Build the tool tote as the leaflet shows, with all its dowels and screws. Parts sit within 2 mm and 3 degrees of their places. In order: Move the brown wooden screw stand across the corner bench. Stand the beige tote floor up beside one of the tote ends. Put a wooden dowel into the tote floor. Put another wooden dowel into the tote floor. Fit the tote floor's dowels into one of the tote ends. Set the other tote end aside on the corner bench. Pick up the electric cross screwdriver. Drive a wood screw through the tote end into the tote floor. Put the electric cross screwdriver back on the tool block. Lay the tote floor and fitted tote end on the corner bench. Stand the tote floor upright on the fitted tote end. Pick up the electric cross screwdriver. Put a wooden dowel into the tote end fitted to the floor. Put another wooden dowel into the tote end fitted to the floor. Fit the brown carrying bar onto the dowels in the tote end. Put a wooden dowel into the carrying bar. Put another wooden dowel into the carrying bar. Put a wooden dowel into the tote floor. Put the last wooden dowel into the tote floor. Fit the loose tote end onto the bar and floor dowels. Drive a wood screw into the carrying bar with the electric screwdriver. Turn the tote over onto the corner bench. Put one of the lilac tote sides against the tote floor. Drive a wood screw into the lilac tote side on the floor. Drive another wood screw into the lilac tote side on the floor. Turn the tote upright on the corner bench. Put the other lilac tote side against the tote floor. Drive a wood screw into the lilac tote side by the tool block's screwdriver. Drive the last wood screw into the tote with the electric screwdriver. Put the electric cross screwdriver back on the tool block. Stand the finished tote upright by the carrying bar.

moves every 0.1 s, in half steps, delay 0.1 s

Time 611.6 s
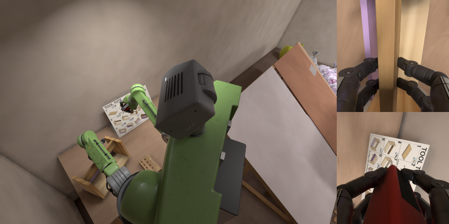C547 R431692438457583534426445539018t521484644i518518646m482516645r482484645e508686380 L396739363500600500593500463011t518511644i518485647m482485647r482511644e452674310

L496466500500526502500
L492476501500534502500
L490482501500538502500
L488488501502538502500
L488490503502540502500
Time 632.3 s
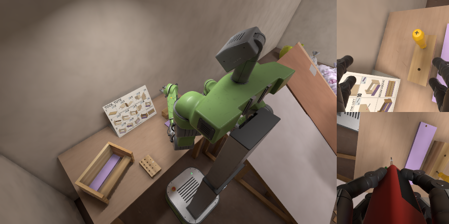C547 R564714467489598517414482548018t521484644i518518646m482516645r482484645e610688400 L504717505492575566575548454122t519569647i518431647m482431647r482569647e515700391

B498475477
B499485485
hold
hold
hold
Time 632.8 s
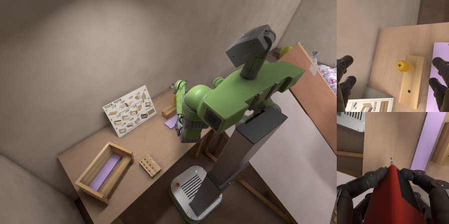C547 R578714472490598518417482553018t521484644i518518646m482516645r482484645e622688404 L520717514496575567572548450122t519569647i518431647m482431647r482569647e526700401

hold
hold
hold
hold
hold
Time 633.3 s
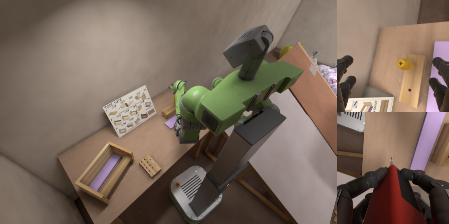C547 R577714472490598518417482553018t521484644i518518646m482516645r482484645e621689403 L519717514496574567572548450122t519569647i518431647m482431647r482569647e526700401

hold
hold
hold
R500500496 L500502496
R502504498e500506500 L502504498e500506500
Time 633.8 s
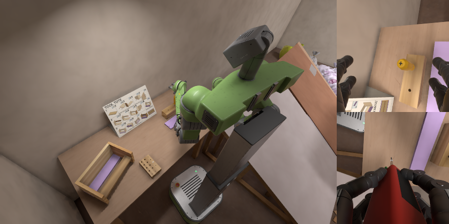C547 R577714472490598518417482553018t521484644i518518646m482516645r482484645e621688403 L519717514496574567572548450122t519569647i518431647m482431647r482569647e526700401

L502504498
hold
hold
R498498496
hold
hold
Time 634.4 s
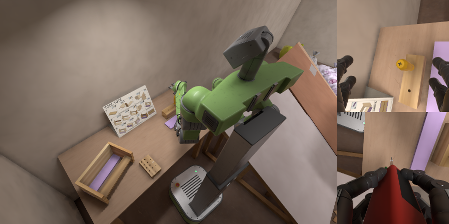C547 R577715472490598518417482553018t521484644i518518646m482516645r482484645e621689403 L519718514496574567572548450122t519569647i518431647m482431647r482569647e526701401

L497506490496500500500
L492516479492500499500
L489534460484500498500
L485554442474502499500
L486574430464502498500
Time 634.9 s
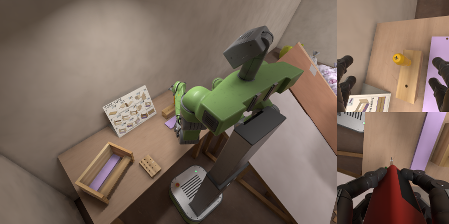C547 R577715472490598518417482553018t521484644i518518646m482516645r482484645e621689403 L518721510497578562572545447122t519569647i518431647m482431647r482569647e525702400

L492586429458502497500
L503594436454502497500
L518596448452502498500
L533596462450504500500
L543594473452504500500
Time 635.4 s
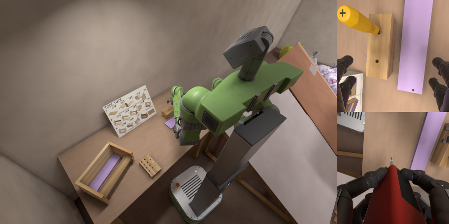C547 R577715472490598518417482553018t521484644i518518646m482516645r482484645e621689403 L518744493499595530572521434122t519569647i518431647m482431647r482569647e525702399

L540576483462502500500
L529550489474502499500
L517524494486500500500
L507508495494500499500
hold
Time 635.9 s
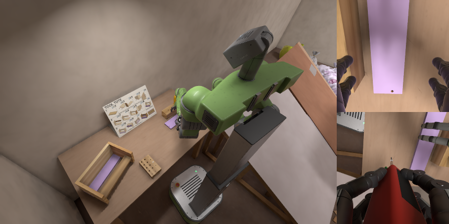C547 R577715472490598518417482553018t521484644i518518646m482516645r482484645e621689403 L526761488500600501570501429122t519569647i518431647m482431647r482569647e527697411

hold
hold
hold
L500498500
hold
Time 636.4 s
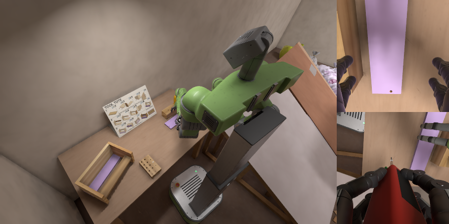C547 R577715472490598518417482553018t521484644i518518646m482516645r482484645e621689403 L526762488500600499570499429122t519569647i518431647m482431647r482569647e527696411

L500498500
L500498498
hold
hold
L500512498
L500528498
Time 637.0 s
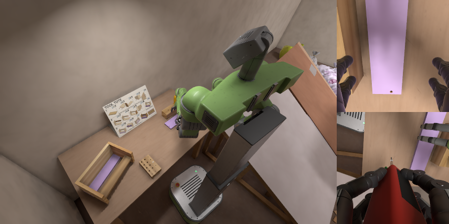C547 R577715472490598518417482553018t521484644i518518646m482516645r482484645e621689403 L526762488500600499570499429122t519569647i518431647m482431647r482569647e527696412

L500550496502500500500
L500566496
L500568496
L498560496
L500544496
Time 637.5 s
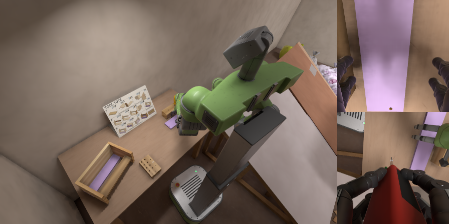C547 R577715472490598518417482553018t521484644i518518646m482516645r482484645e621689403 L526776488500600500570500429122t519569647i518431647m482431647r482569647e527697413

L500528498
L500512498
hold
hold
hold
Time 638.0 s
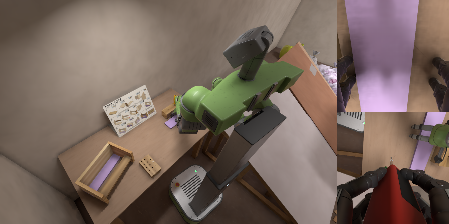C547 R577715472490598518417482553018t521484644i518518646m482516645r482484645e621689403 L526782488500600500570500429122t519569647i518431647m482431647r482569647e527697414

hold
Lt500495500i500506500m500505500r500494500
Lt500489500i500511500m500511500r500489500
Lt500489500i500512500m500512500r500488500
Lt500492500i500499500m500511500r500489500
Lt500495500m500511500r500489500
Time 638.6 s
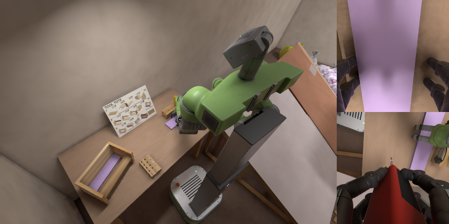C547 R577715472490598518417482553018t521484644i518518646m482516645r482484645e621689403 L526782488500600500570500429104t519559647i518440647m482440647r482560647e527697414

Lt500496500m500499500r500488500
Lt500495500m500497500r500488500
Lt500494500r500488500
Lt500493500r500489500
Lt500493500r500501500
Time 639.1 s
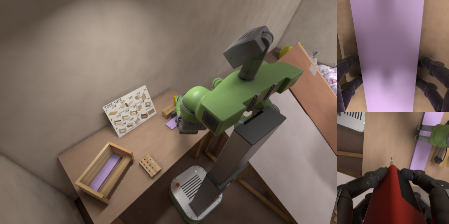C547 R577715472490598518417482553018t521484644i518518646m482516645r482484645e621689403 L526782488500600500570500429099t519550647i518435647m482442647r482543647e527697414

Lt500494500
hold
Lt500497500
Lt500497500
Lt500497500
hold
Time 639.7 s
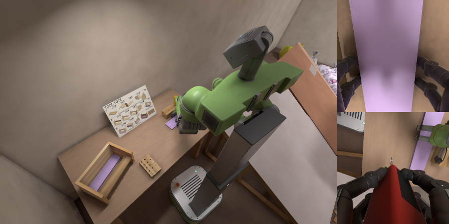C547 R577715472490598518417482553018t521484644i518518646m482516645r482484645e621689403 L526782488500600500570500429091t519542647i518435647m482442647r482545647e527697414

Lt500498500
L500500496t500503500i500511502m500510501r500490500
Lt500489498i500533502m500532499r500470494
Lt500475494i500553496m500551492r500452485
Lt500470492i500551493m500554489r500451482
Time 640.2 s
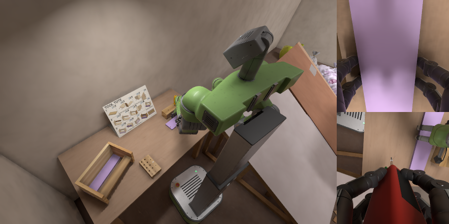C547 R577715472490598518417482553018t521484644i518518646m482516645r482484645e621689403 L526782488500600500570500429082t519541647i518443648m482445647r482541647e527697414

hold
L500498496
L500488496
L499476494
L489460487
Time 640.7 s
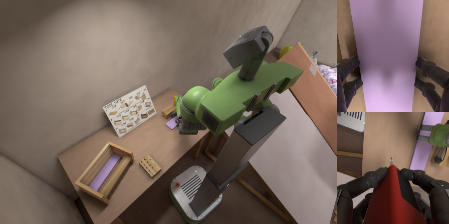C547 R577715472490598518417482553018t521484644i518518646m482516645r482484645e621689403 L526781488500600500570500429078t519539646i518445648m482446647r482540646e527697413

L477450473498500498500
L457448451495500495500
L439454432491500495500e478522451
L423458420491498495500e474524451
L413456421491498495500
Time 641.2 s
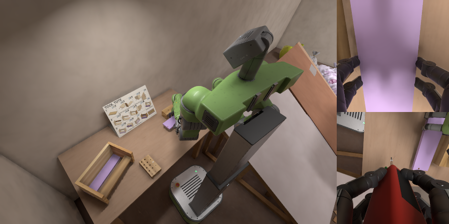C547 R577715472490598518417482553018t521484644i518518646m482516645r482484645e621689403 L519770479502600497570496429078t519539646i518445648m482446647r482540646e524701404

L410448427491500495500
L413442437491500495500
L415432454
L417424472498500500500
L424414493504500502500
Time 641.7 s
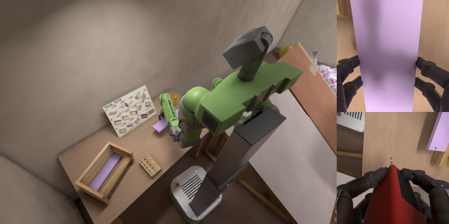C547 R577715472490598518417482553018t521484644i518518646m482516645r482484645e621689403 L497757462506599491571489430078t519539646i518445648m482446647r482540646e518702395

L432408514507500505500
L446410532509502507500
L459418540511502507500
L474438535509500507500
L485460524507500505500
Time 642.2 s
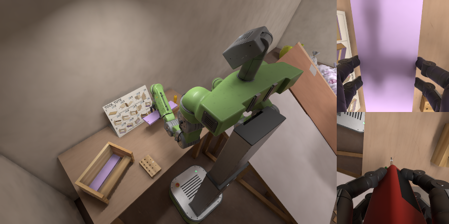C547 R577715472490598518417482553018t521484644i518518646m482516645r482484645e621689403 L481736466502600497570497429078t519539646i518445648m482446647r482540646e511694401

L495478511
hold
hold
hold
B500502501
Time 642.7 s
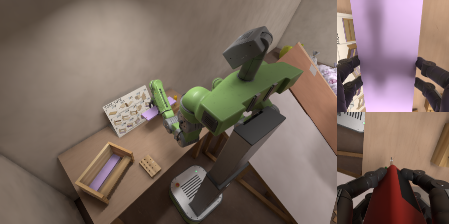C547 R577715472490598518417482553018t521484644i518518646m482516645r482484645e621689403 L479731470500600500570500429078t519539646i518445648m482446647r482540646e510692403

B500508504
B499516508
R497496494 B498525513
B497534518
B497542522
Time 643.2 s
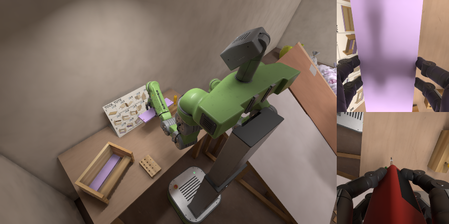C547 R569715468489598518415482550018t521484644i518518646m482516645r482484645e616689401 L471731463499600500572500431078t519539646i518445648m482446647r482540646e505692398

B496549525
B495555528
B495560531
B495563533
B494565534
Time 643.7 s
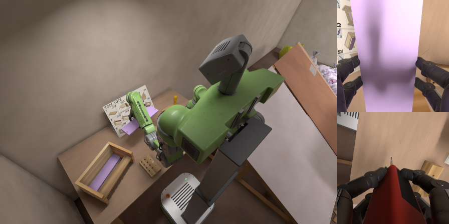C547 R539715447488598517411482542018t521484644i518518646m482516645r482484645e595689387 L442731433500600500579500438078t519539646i518445648m482446647r482540646e484692374

B493566534
B494566535
B494565534
B495563533
B495559530
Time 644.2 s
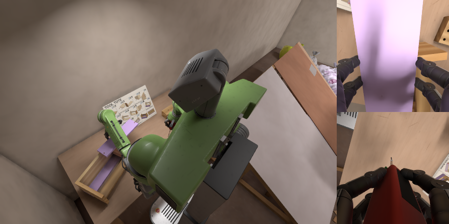C547 R505715418486598515406482530018t521484644i518518646m482516645r482484645e568689365 L411731392500600500586500448078t519539646i518445648m482446647r482540646e460692339

B496554528
B496548525
Li500548493r500452483 B497541522
B497534518
B498525513
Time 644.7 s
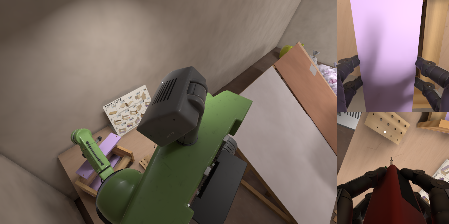C547 R482715394485598514404482521018t521484644i518518646m482516645r482484645e549689346 L390731359500600500590500456078t519539646i518445648m482446647r482540646e444692309

B499516508
B500507504
hold
hold
hold
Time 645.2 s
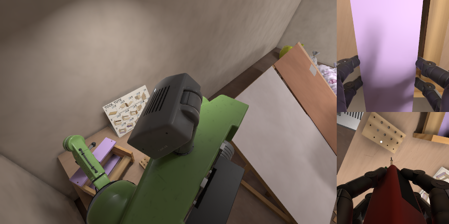C547 R478715388485598514404482520018t521484644i518518646m482516645r482484645e544690340 L387731352500600500591500458078t519539646i518445648m482446647r482540646e440692301

hold
hold
hold
hold
hold
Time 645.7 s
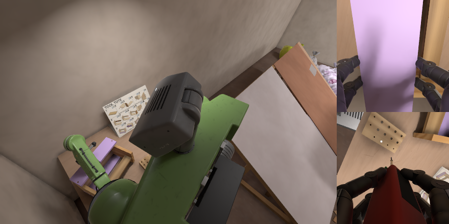C547 R478715388484598514404482519018t521484644i518518646m482516645r482484645e544689341 L387731352500600500591500458078t519539646i518445648m482446647r482540646e440692301

hold
L504504500
L504512500
L504520502
L504522502
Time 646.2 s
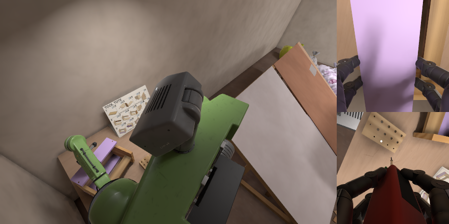C547 R478715389484598513404482520018t521484644i518518646m482516645r482484645e544689341 L387733352500600500591500458078t519539646i518445648m482446647r482540646e440692301

L504522502
L504518500
L504508500
hold
hold
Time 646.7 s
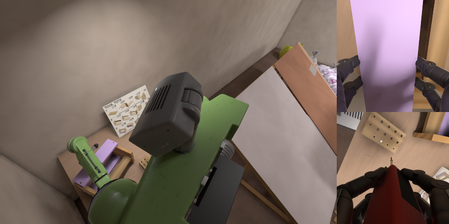C547 R478715389484598514404482519018t521484644i518518646m482516645r482484645e544689341 L388738353500600500591500458078t519539646i518445648m482446647r482540646e441695301

hold
L500504496502500500500
L501510494
L501516492504500500500
L501516492t500473494i500547493m500552489
L501516494
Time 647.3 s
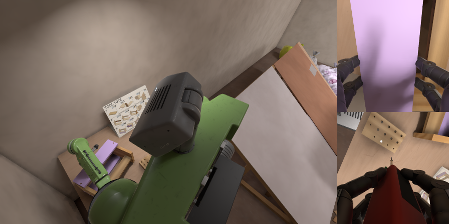C547 R478715389484598514404482520018t521484644i518518646m482516645r482484645e544689341 L387740353500600501591501458078t519539646i518445648m482446647r482540646e441696300

L500510496502500500500
L502508498
L502506498
hold
hold
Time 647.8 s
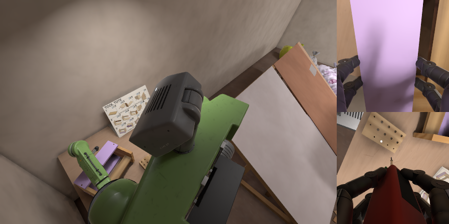C547 R478715389484598514404482519018t521484644i518518646m482516645r482484645e544689341 L387743352500600502591501458078t519540646i518445648m482446647r482540646e442697299

hold
R496490500
R490482503
R468476512498500498500
R445476522498498498500
